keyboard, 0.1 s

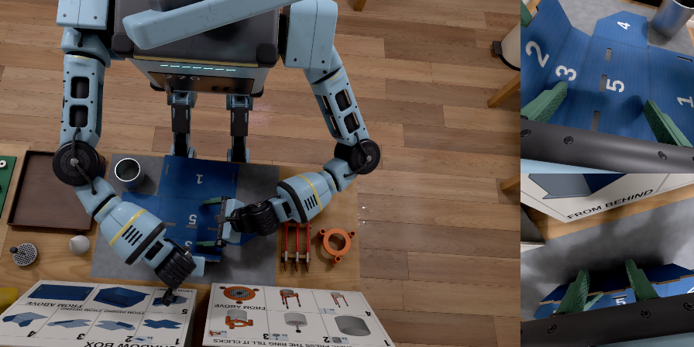R -106 1170 172, 2 98 21, -100 0 10, 52. L -62 1189 284, -76 64 8, 10 0 99, 110. Base. Camera 1212, 8 94 35, 100 -8 0

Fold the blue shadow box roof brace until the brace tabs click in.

R> x1 L> f1 s1
